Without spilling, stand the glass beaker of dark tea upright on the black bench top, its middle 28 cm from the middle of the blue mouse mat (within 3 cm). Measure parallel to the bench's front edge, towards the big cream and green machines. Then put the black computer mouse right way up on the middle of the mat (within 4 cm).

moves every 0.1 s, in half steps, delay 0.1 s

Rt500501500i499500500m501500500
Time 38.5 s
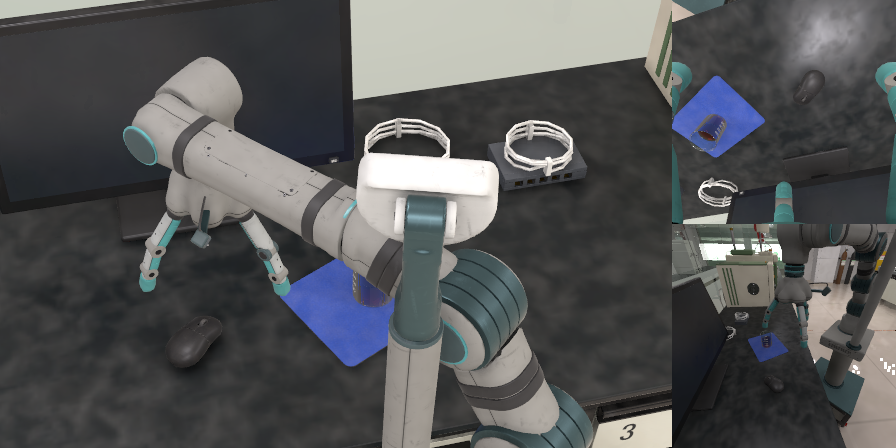C546 R462790511500600500414500551184t500394679i591553679m409553679e538726436

R506502504t500512500i490494500m510494500
R518506514
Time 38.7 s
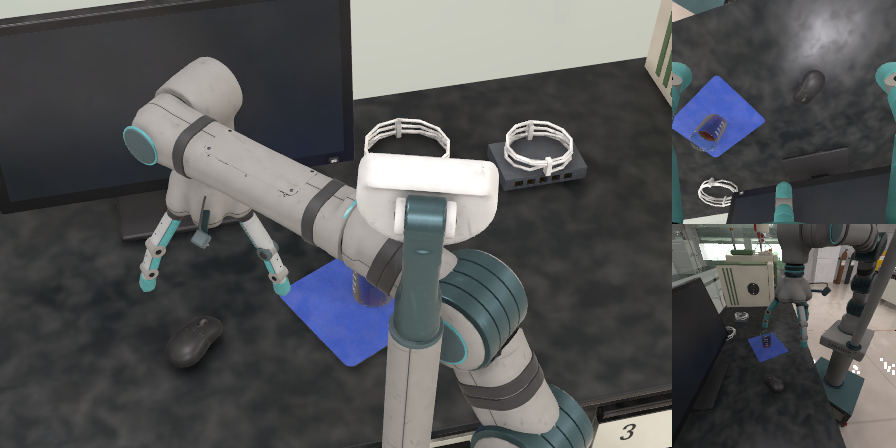C546 R462790511500600500414500551184t500397679i589551679m411551679e538726436

R533514529t500511499i491495499m509495499
R551522541t500507499i491495499m509495499
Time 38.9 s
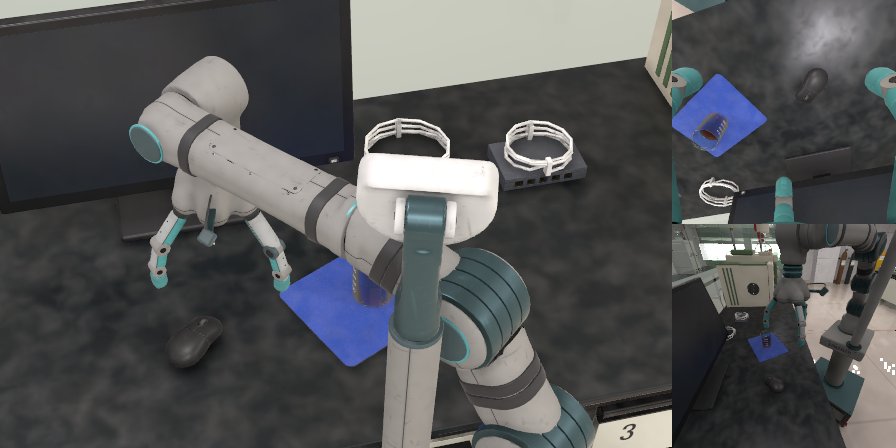C546 R464791513500600500414500552169t500406679i582547679m418547679e538726436

R565528552t500506500i490495500m510495500
R573532558t500506500i490494500m510494500
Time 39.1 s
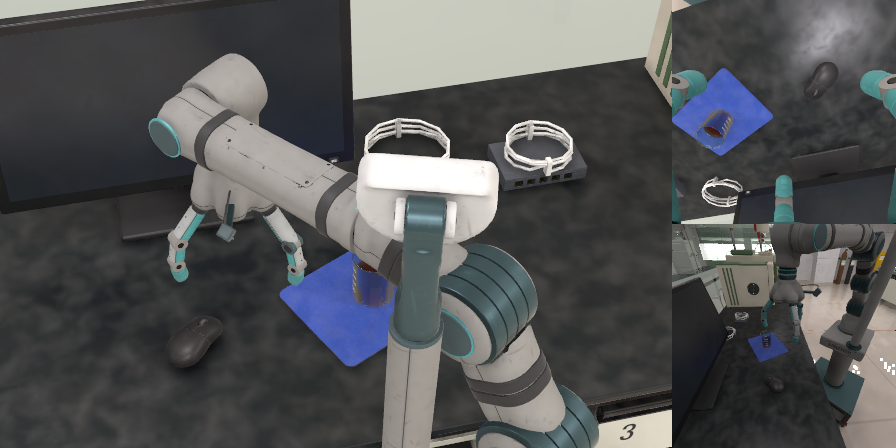C546 R473794520500600500414500551156t500411679i575544679m425544679e541726438

R576536560t500506500i489494500m511494500
R576536562t500507500i490494500m510494500
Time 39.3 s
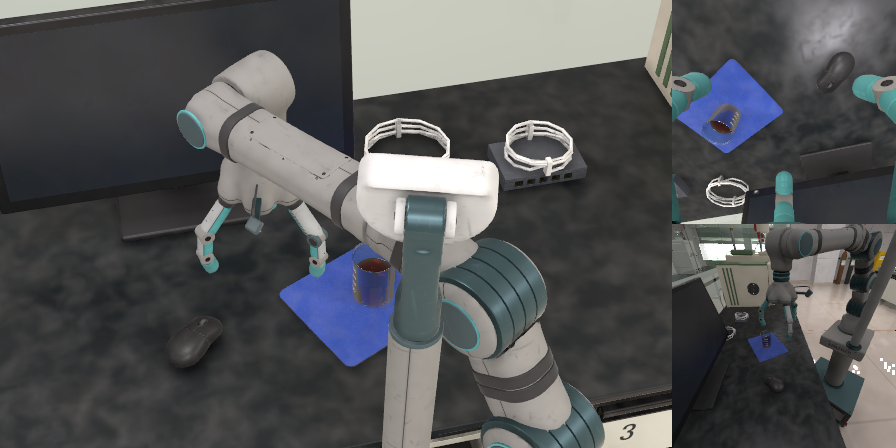C546 R479797525499600500414500551147t500413679i571541679m429541679e543726439

R576534564t500507500i496497500m504497500
R576534564t500508500i496498500m504498500
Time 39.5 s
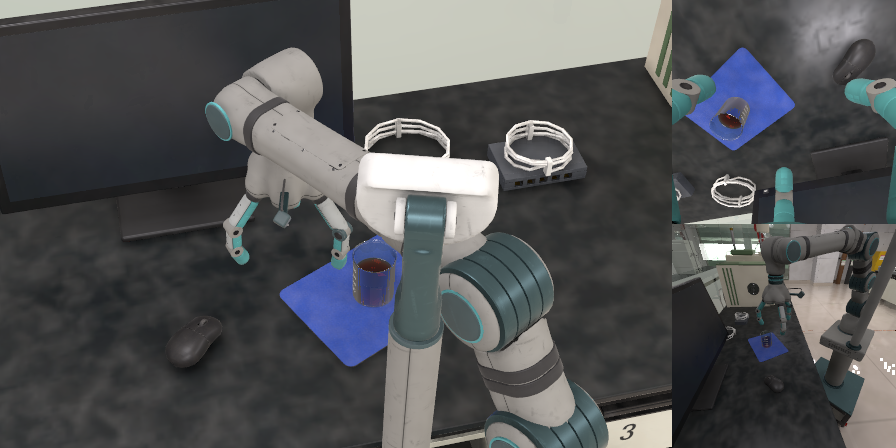C546 R487801532499600499414500551135t500418679i565538679m435538679e545726441

R576536562t500509500
R576540560t500501500i493496500m507496500
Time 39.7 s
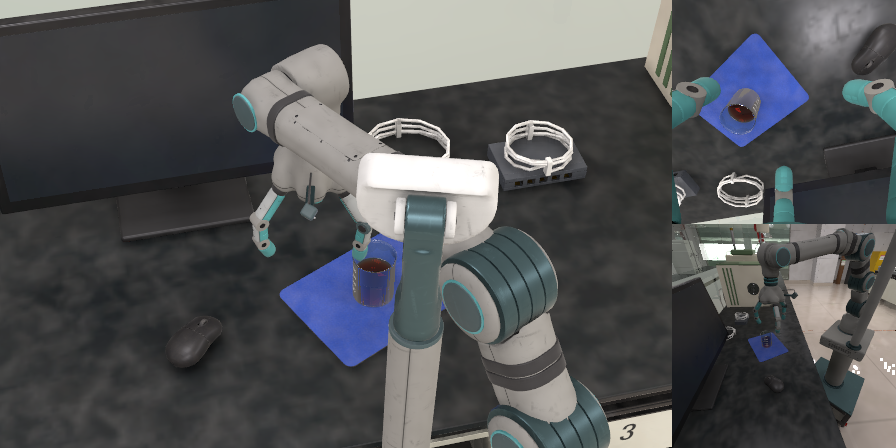C546 R496805539499600499414500551130t500423679i564537679m436537679e546727445

R573548558t500512500i478487498m522487498
R569558556t500500501i499499500m501499500
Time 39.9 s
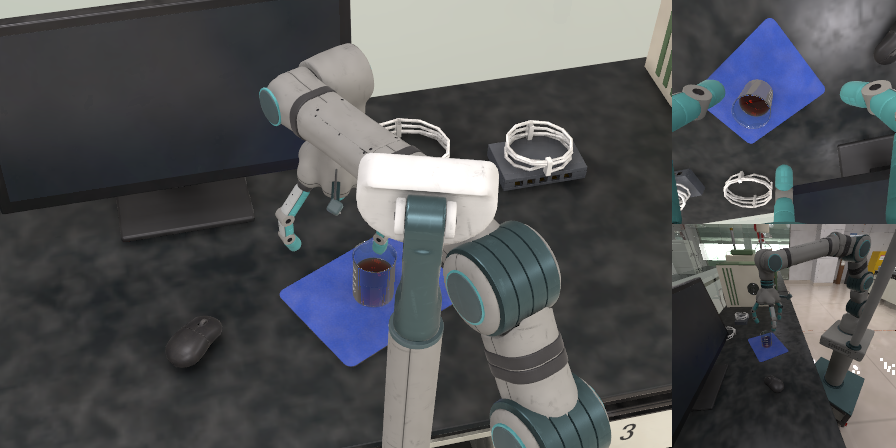C546 R504810546499600499414500551123t500425679i560535679m440535679e548728448

R559564548t500502500i505503500m495503500
R545566535i512507501m488507501
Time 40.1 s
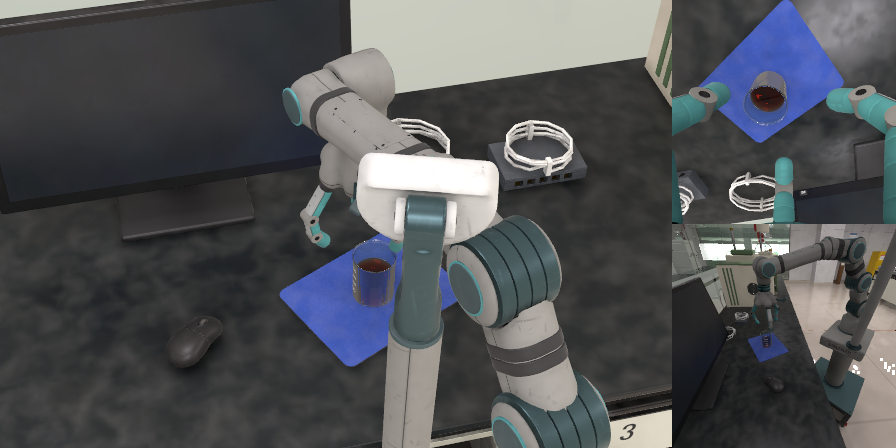C546 R512817552499600499414500551108t500429679i553530679m447530679e549730452

R527560521
R512546510
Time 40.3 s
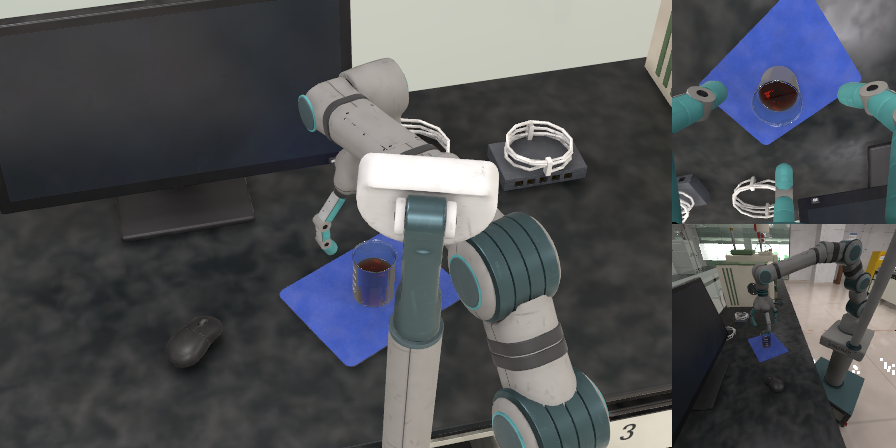C546 R516825555500600499414500551122t500428679i561535679m439535679e549731455

R502524504
hold
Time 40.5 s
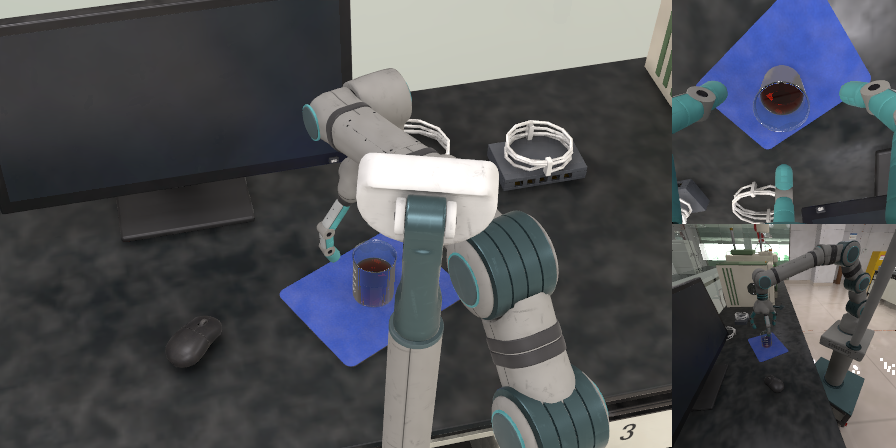C546 R517829556500600500414500551123t500428679i562536679m438536679e549733457

hold
hold
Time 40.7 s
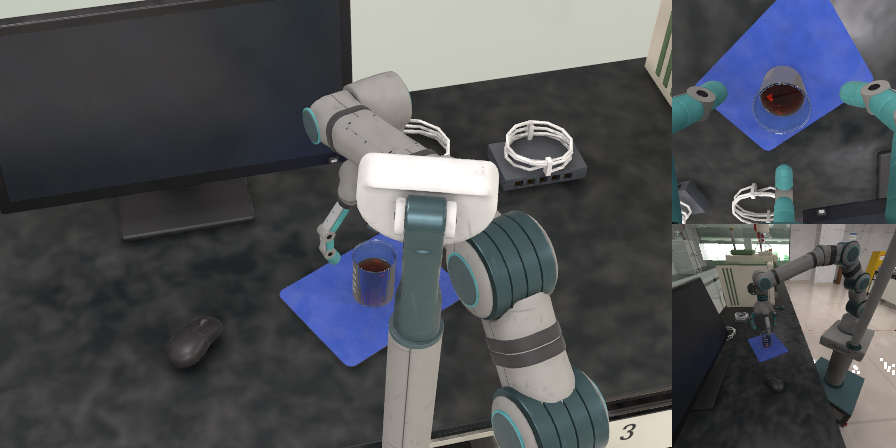C546 R517829556500600500414500551123t500428679i562536679m438536679e549733457

hold
R500512502t500505500i496498500m504498500
R502528504
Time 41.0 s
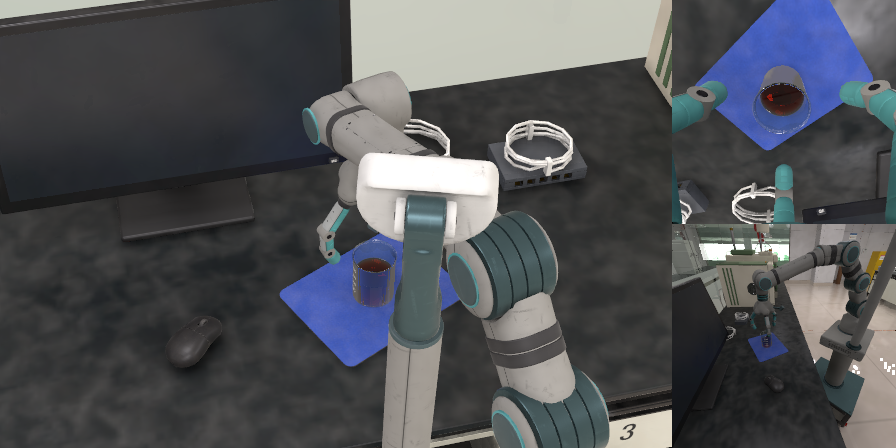C546 R517829556500600500414500551123t500428679i562536679m438536679e549733457

R502548504t500505500i496498500m504498500
R500560504t500505500i496498500m504498500
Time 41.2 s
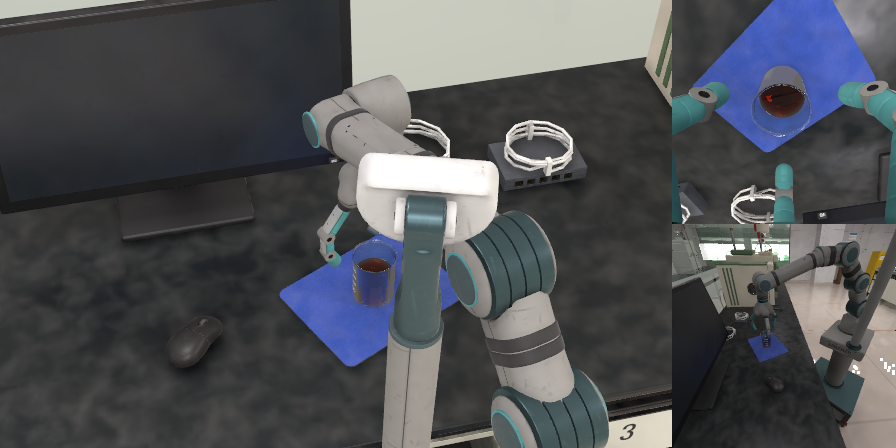C546 R517834556500600500414500551116t500432679i559534679m441534679e548734459

R500562502i495497499m505497499
R502552502t500516498i480488497m520488497
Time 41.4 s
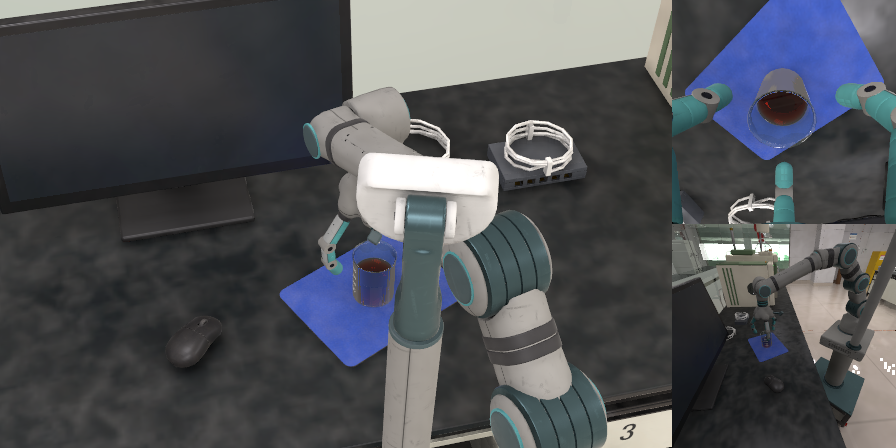C546 R517839557500600500414500551114t500434679i558534679m442534679e548735460

R502540500t500506499i493496499m507496499
R502528498t500498500i503502500m497502500
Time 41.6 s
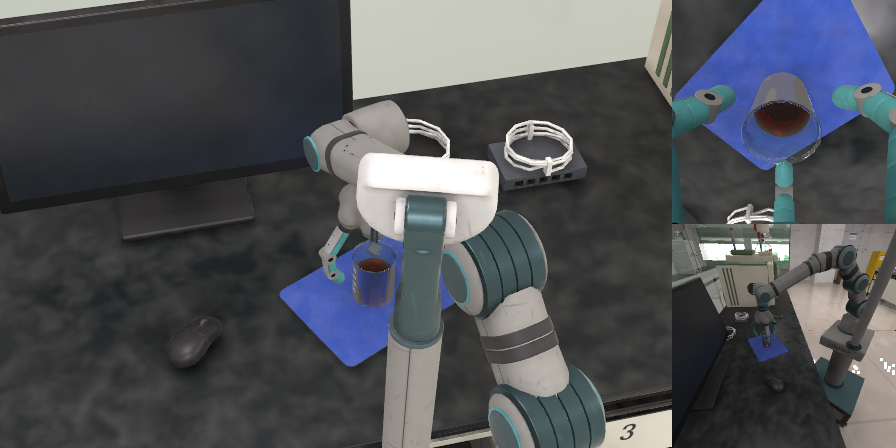C546 R517845557500600500414500551102t500438679i552530678m448530678e547737462

R500514500
R500504500
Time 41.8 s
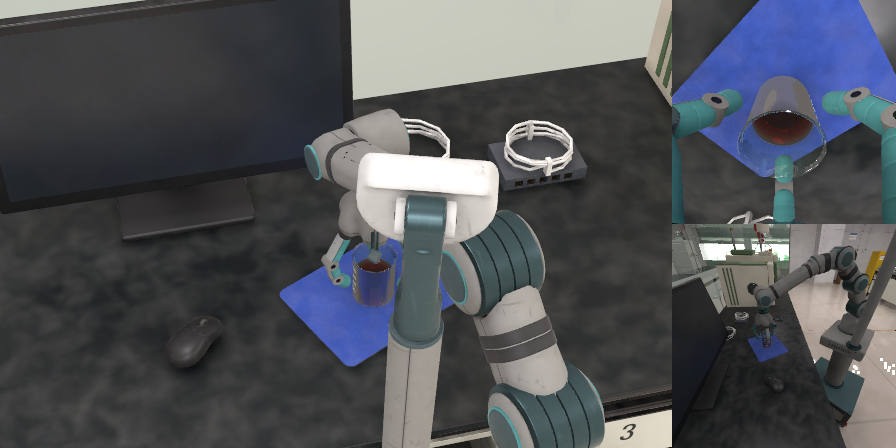C546 R517849557500600500414500552098t500440678i550529678m450529678e547738462

hold
hold
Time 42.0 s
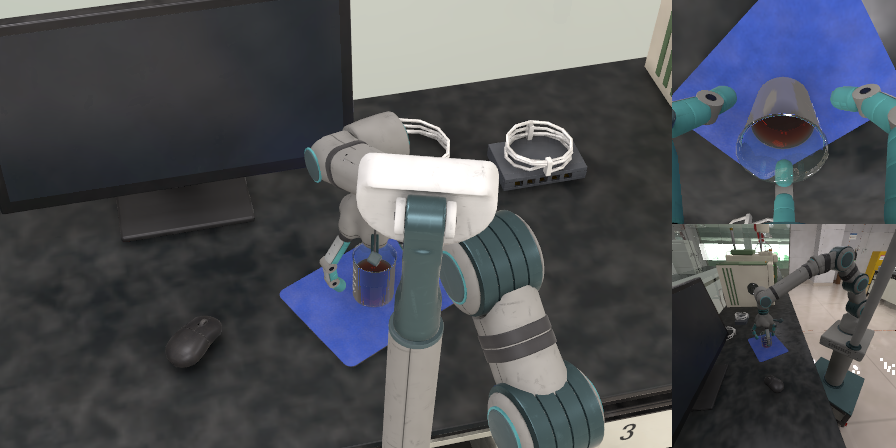C546 R517849557500600500414500552106t500437679i554532678m446532678e547738462

Rt500505500i496497500m504497500
hold
Rt500505500
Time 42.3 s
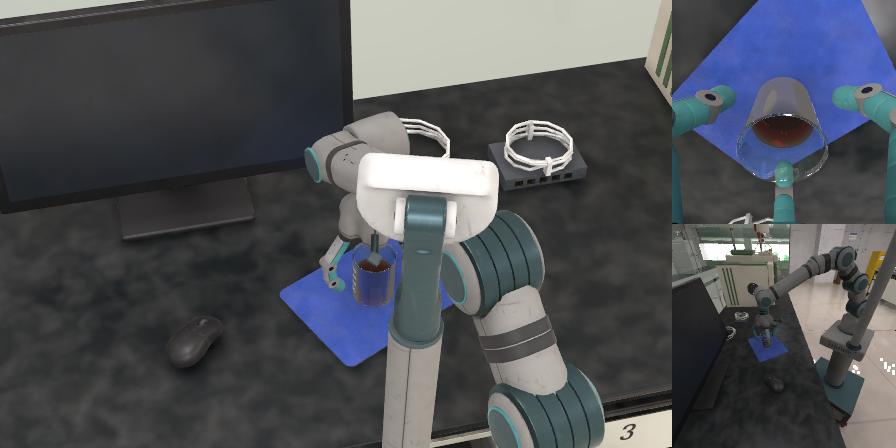C546 R517849557500600500414500552104t500439679i553531678m447531678e547738462

Rt500505500i496498500m504498500
Rt500505500i496498500m504498500
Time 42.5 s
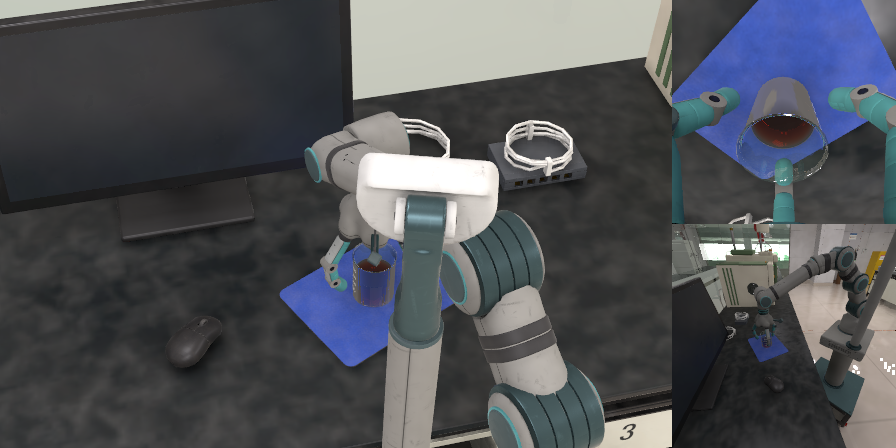C546 R517849557500600500414500552098t500441679i551529678m449529678e547738462

Rt500505500
Rt500505500i496498500m504498500
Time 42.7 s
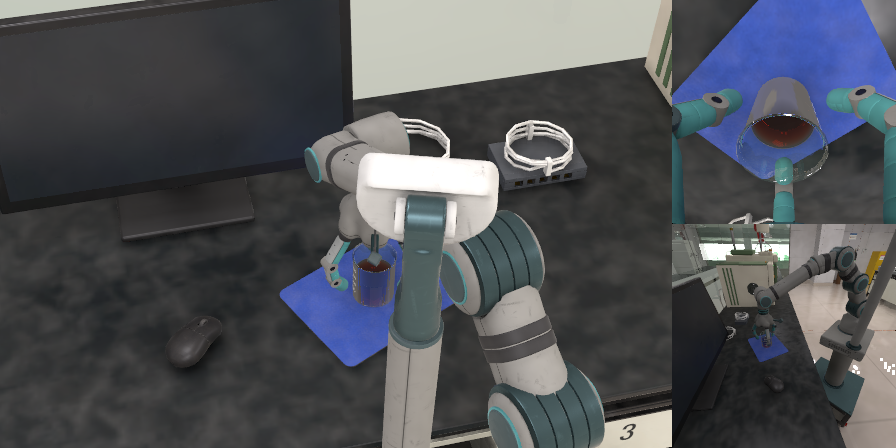C546 R517849557500600500414500552092t500445679i549528678m451528678e547738462

Rt500505500i496498500m504498500
Rt500505500
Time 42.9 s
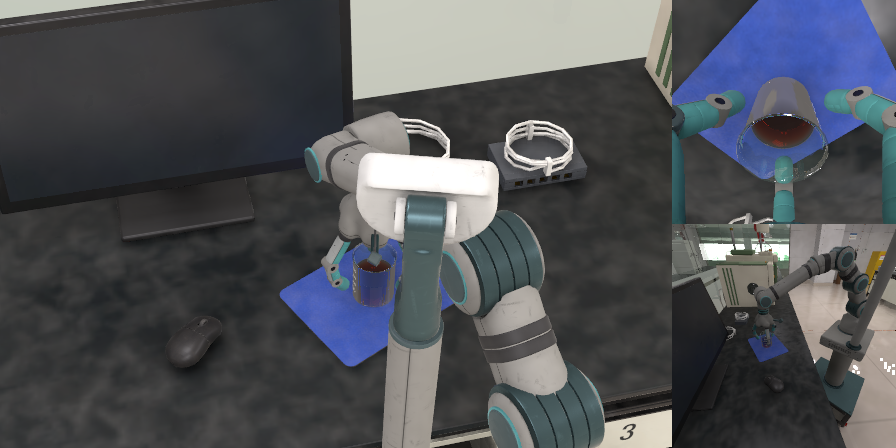C546 R517849557500600500414500552089t500447679i548528678m452528678e547738462

Rt500505500i496498500m504498500
Rt500505500i496498500m504498500
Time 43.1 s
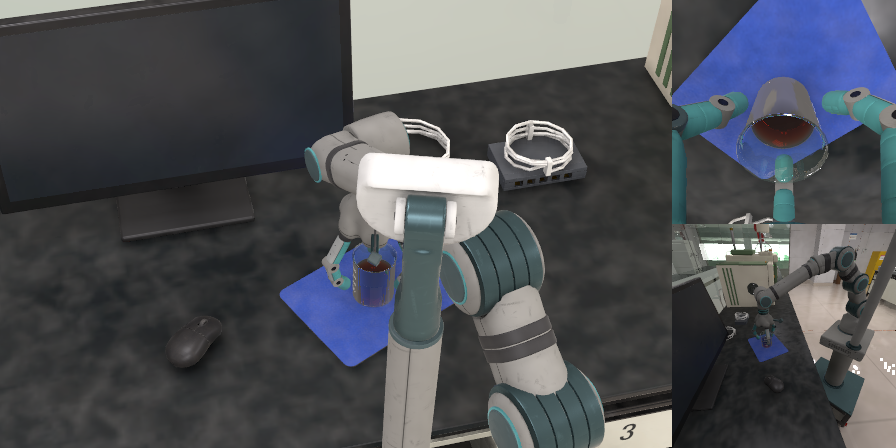C546 R517849557500600500414500552083t500451679i545526678m455526678e547738462

Rt500505500i496498500m504498500
Rt500505500i497498500m504498500
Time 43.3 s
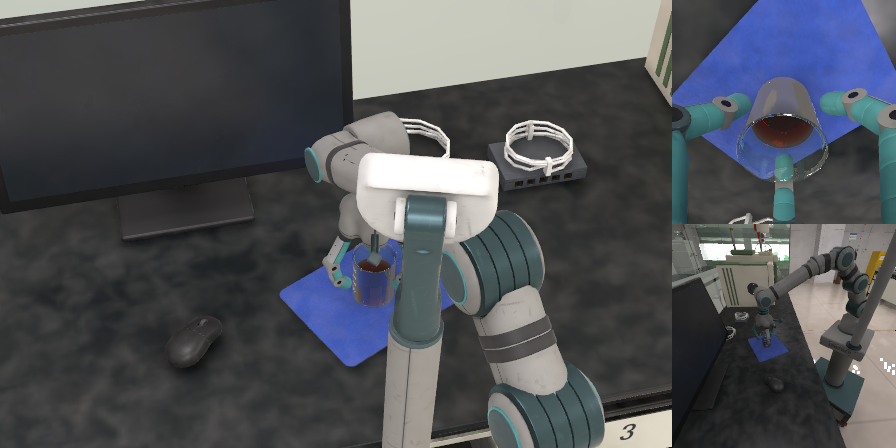C546 R517849557500600500414500552078t500453679i543525678m457525678e547738462

Rt500499500i497498500m503498500
Rt500499500i497498501m503498501
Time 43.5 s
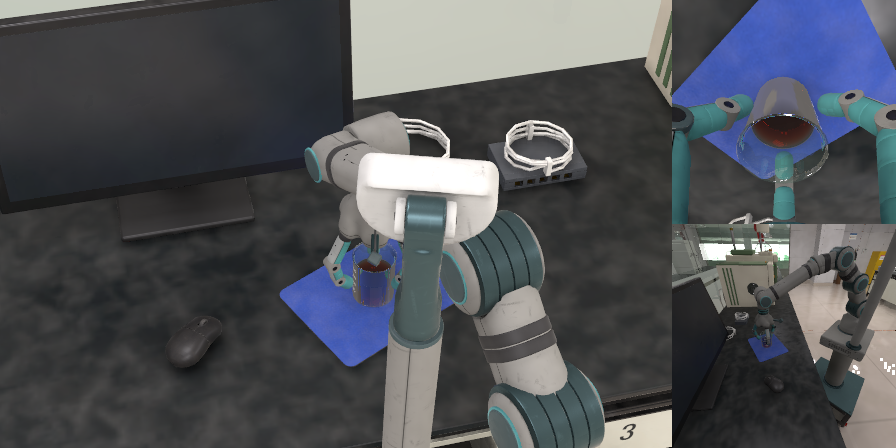C546 R517849557500600500414500552073t500456679i541524678m459524678e547738462

Ri497498501m503498501
Ri496498500m504498500
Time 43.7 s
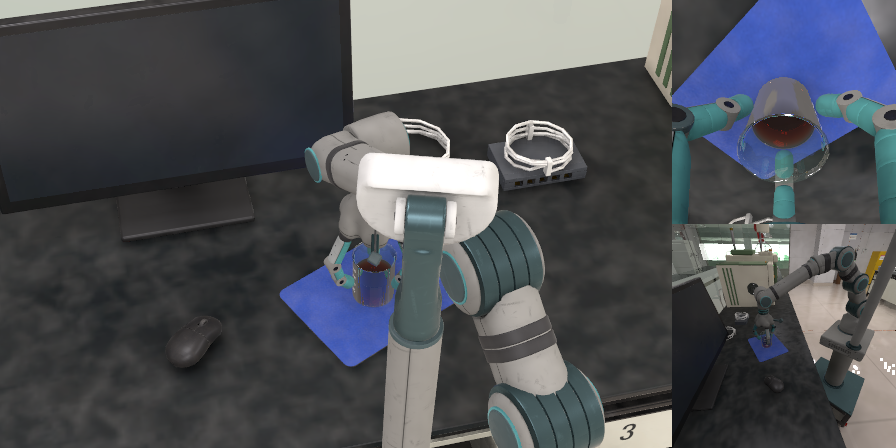C546 R517849557500600500414500552072t500454679i540523679m461523679e547738462

Ri495497500m505497500
Ri499499500m505497500
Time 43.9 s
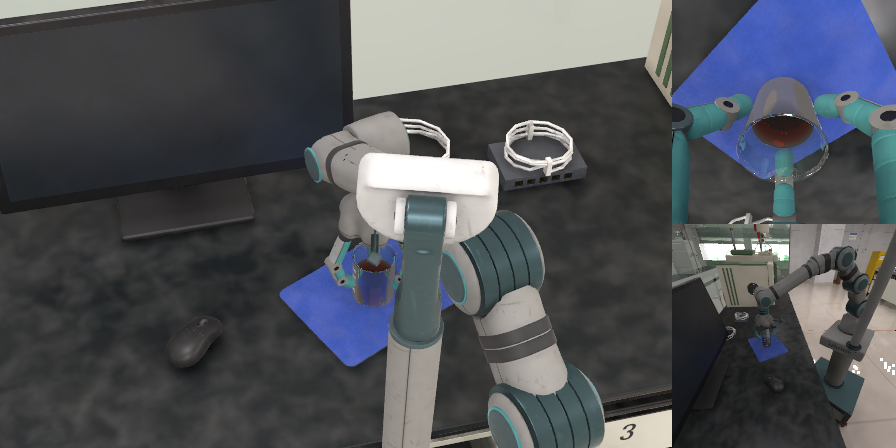C546 R517849557500600500414500552069t500454679i538522679m462522679e547738462

Rm505497500
Rt500509498i488493496m511494496
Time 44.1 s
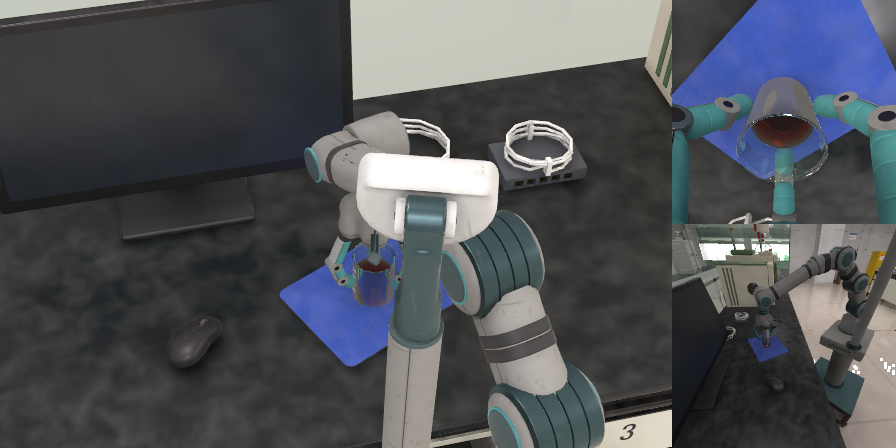C546 R517849557500600500414500551067t500454679i538522680m465520680e547738462

Rt500519494i476486490m522487490
Rt500526490i468481483m530482483
hold
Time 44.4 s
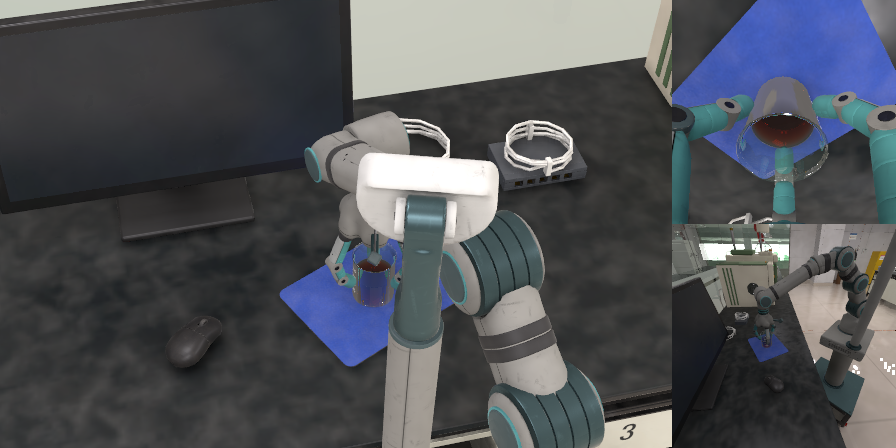C546 R517849557500600500414500552064t500456679i537521679m466520679e547738462

R500492500
R500484500i470482484
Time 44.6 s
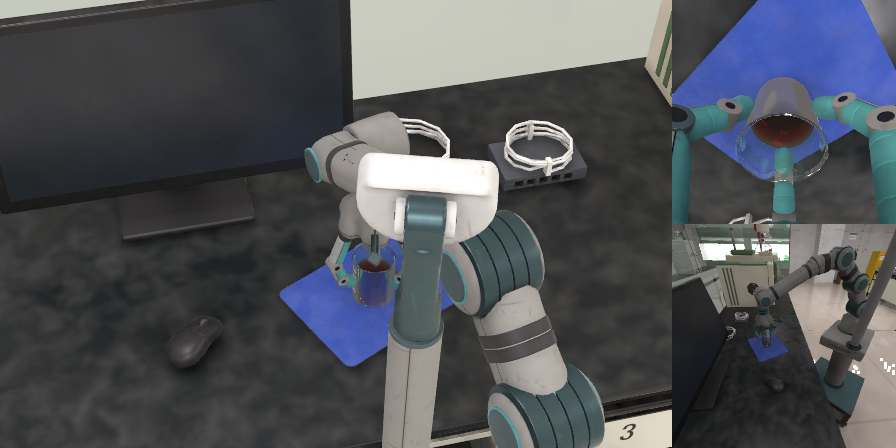C546 R517849557500600500414500552063t500457678i536521679m466519678e547738462

R500472500
R500468500
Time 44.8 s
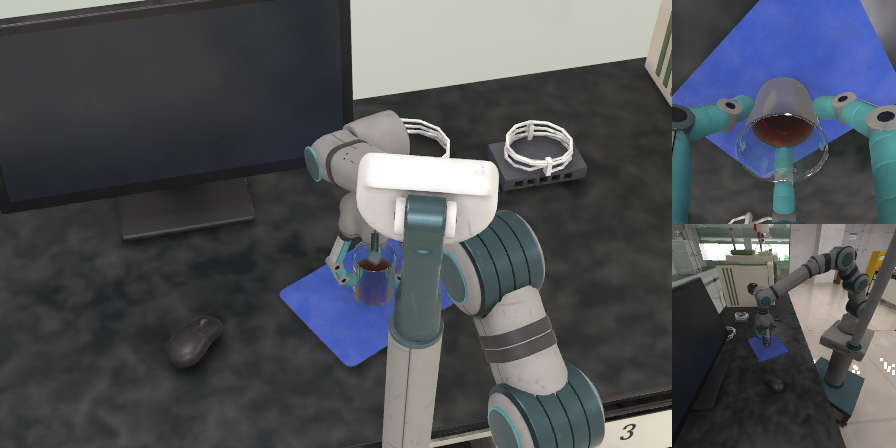C546 R517848557500600500414500552063t500457678i536521679m467519678e547737462

R500470500
R500476500
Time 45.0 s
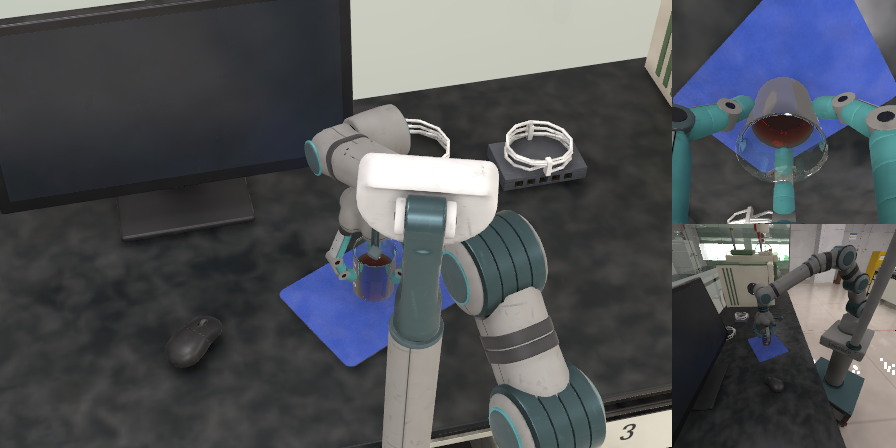C546 R517845557500600500414500552063t500457678i536521679m467519678e547737461

hold
R500494500
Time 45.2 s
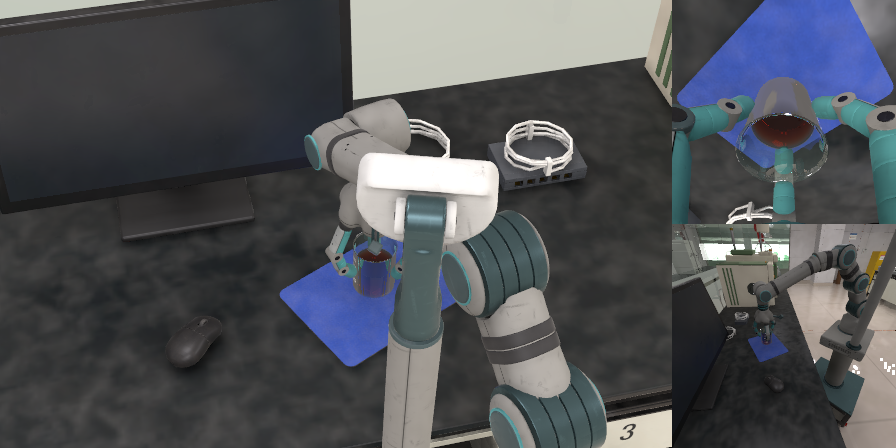C546 R517842557500600500414500552063t500457678i536521679m467519678e548736460

hold
hold
